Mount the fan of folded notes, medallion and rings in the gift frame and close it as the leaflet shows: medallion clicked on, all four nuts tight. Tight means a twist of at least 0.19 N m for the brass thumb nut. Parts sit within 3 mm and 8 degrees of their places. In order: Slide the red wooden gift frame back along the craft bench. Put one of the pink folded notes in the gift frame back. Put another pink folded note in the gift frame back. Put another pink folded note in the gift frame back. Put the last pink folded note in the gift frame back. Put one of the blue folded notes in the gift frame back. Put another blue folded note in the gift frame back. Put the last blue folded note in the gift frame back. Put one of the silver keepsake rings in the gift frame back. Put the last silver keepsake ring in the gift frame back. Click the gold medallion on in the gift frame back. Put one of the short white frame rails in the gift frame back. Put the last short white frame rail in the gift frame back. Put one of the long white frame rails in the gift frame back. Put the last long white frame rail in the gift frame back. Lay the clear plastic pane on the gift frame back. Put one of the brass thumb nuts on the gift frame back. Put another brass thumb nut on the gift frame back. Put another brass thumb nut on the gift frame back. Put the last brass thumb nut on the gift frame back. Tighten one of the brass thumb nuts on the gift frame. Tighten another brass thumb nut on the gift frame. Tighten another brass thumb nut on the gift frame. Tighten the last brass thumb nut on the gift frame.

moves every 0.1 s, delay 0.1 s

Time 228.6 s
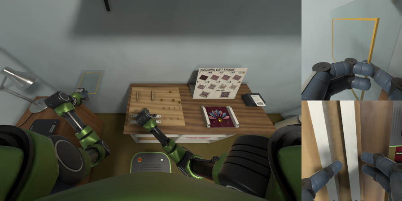C558 R491699322500600500501500400031t500475645i512523646m488524646e553657243 L381649361499538593500593462000t500524645i512519616m488519616e431654257 E500557

R499520498
R500513498
hold
hold
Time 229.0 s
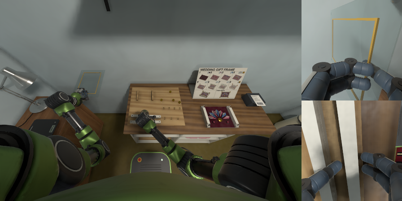C558 R491704322500600500501500400031t500475645i512523646m488524646e553657243 L381649361499538593500593462000t500524645i512519616m488519616e431654257 E500557

hold
Rt500503500i500497500m500496500
Rt500511500i500490500m500489500
Rt500503500i500498500m500498500
Rt500501500i500498500m500498500
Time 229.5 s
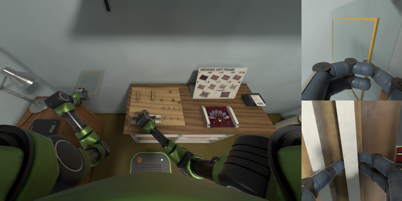C558 R491705322500600500501500400020t500481645i512518646m488518647e554657242 L381649361499538593500593462000t500524645i512519616m488519616e431654257 E500557

Rt500502500i500499500m500498500
Rt500509497i500493498m500493498
Rt500514495i500490497m500489497
Rt500514494i500489496m500488496
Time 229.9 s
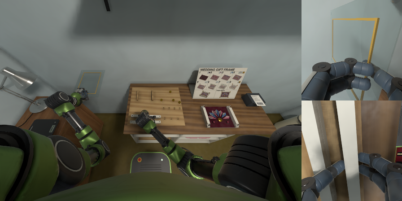C558 R491705322500600500501500400017t500483645i512517646m488517646e554657242 L381649361499538593500593462000t500524645i512519616m488519616e431654257 E500557

Rt500513495i500489496
R501500499
R501499499
R501491499
R501480499
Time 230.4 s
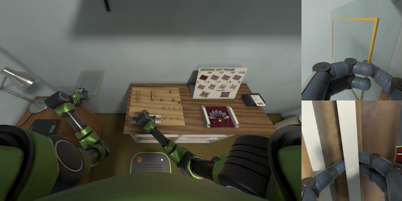C558 R491704322500600500501500400017t500483644i512517646m488517646e554657242 L381649361499538593500593462000t500524645i512519616m488519616e431654257 E500557

R500466499
R500458499
R500459499
R501467498
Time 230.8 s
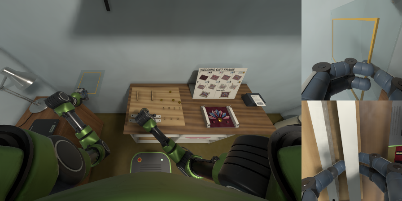C558 R491693322500600500501500400017t500483644i512517646m488517646e552657244 L381649361499538593500593462000t500524645i512519616m488519616e431654257 E500557

R501480498
R501491498500501500500
hold
hold
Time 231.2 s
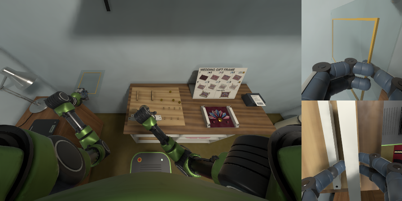C558 R491686322500600500500500400017t500483644i512517646m488517646e551657245 L381649361499538593500593462000t500524645i512519616m488519616e431654257 E500557

hold
B500498500
B500493500
B500484500
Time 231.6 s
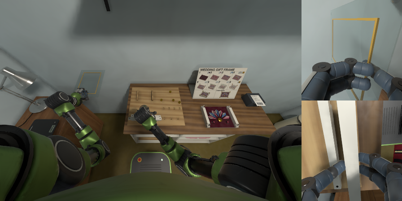C558 R491686322500600500500500400017t500483644i512517646m488517646e552657245 L381649361499538593500593462000t500524645i512519616m488519616e432654257 E500557

B500475500
B499468500
B499461500
B500454500
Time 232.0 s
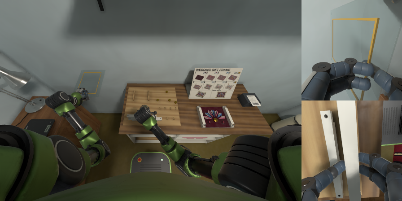C558 R492686322500600500500500400017t500483644i512517646m488517646e552657245 L382649361499538593500593462000t500524645i512519616m488519616e432654257 E500557

B500447500
B499442500
B499438500
B500435500
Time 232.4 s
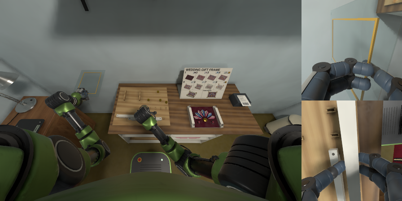C559 R491686322500600500500500400017t500483644i512517646m488517646e552657245 L382649361499538593500593462000t500524645i512519616m488519616e432654257 E500557

B500432500
B500430499
B499430499
B499430500
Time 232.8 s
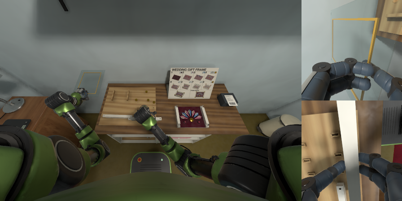C558 R491686322500600500500500400017t500483644i512517646m488517646e551657245 L381649361499538593500593462000t500524645i512519616m488519616e431654257 E500557

B500431500
Rt500512496i500488496m500488495 B500434500
B500438500
B499442500
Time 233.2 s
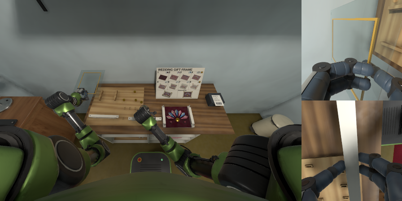C558 R491686322500600500500500400017t500483645i512517646m488516646e550657245 L381649361499538593500593462000t500524645i512519616m488519616e430654257 E500557

B499447499
B499452499
B500459500
B500467501
